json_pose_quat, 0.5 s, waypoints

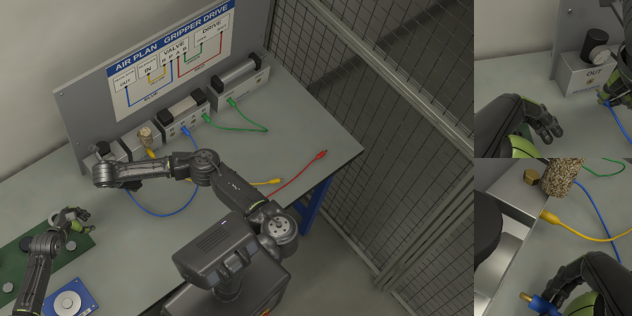R 571 -86 58, 17 17 -97, -19 -96 -20, 10, tips 16 35 124, 23 61 125, 6 60 124, -10 43 56, -22 41 51. L 516 89 124, -27 -60 -76, -96 20 19, 30, tips 15 -24 124, 24 -69 125, 6 -69 125, -10 -40 66, -21 -39 60. Base. Camera -229 342 1856, 30 -38 -88, -70 -71 6
{"right": {"position": [0.571, -0.086, 0.058], "rotation": [0.094, -0.987, 0.102, -0.078], "gripper": 0.010, "thumb": [0.016, 0.035, 0.124], "index": [0.023, 0.061, 0.125], "middle": [0.006, 0.060, 0.124], "ring": [-0.010, 0.043, 0.056], "little": [-0.022, 0.041, 0.051]}, "left": {"position": [0.516, 0.089, 0.124], "rotation": [0.318, 0.617, -0.705, 0.145], "gripper": 0.030, "thumb": [0.015, -0.024, 0.124], "index": [0.024, -0.069, 0.125], "middle": [0.006, -0.069, 0.125], "ring": [-0.010, -0.040, 0.066], "little": [-0.021, -0.039, 0.060]}, "base": [0.000, 0.000, 0.000]}

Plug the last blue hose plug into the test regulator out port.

{"right": {"position": [0.586, -0.087, 0.059], "rotation": [0.093, -0.989, 0.079, -0.080], "gripper": 0.000, "thumb": [0.017, 0.049, 0.119], "index": [0.023, 0.053, 0.123], "middle": [0.006, 0.053, 0.121], "ring": [-0.010, 0.042, 0.057], "little": [-0.021, 0.041, 0.051]}, "left": {"rotation": [0.322, 0.616, -0.704, 0.143], "thumb": [0.014, -0.024, 0.124], "middle": [0.007, -0.070, 0.125], "little": [-0.021, -0.039, 0.059]}}
